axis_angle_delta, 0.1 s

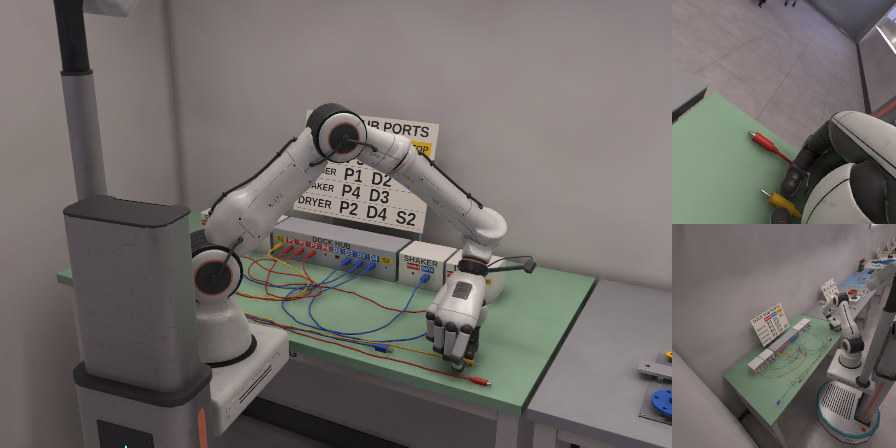R 308 -458 -1, 0 0 -100, -99 14 0, 5, tips 24 47 154, 26 85 157, 8 62 105, -14 57 93, -30 55 85. Base. Camera -1066 -736 831, 87 36 -35, 38 -92 -1

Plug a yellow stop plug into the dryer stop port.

position: 0.0 -0.1 -0.3; rotation: 0.05 0.02 1.00 0.5; gripper: 0.5; thumb: 0.0 0.0 0.0; index: 0.0 0.0 0.0; middle: 0.0 0.0 0.0; ring: 0.0 0.0 -0.1; little: 0.1 0.0 0.0
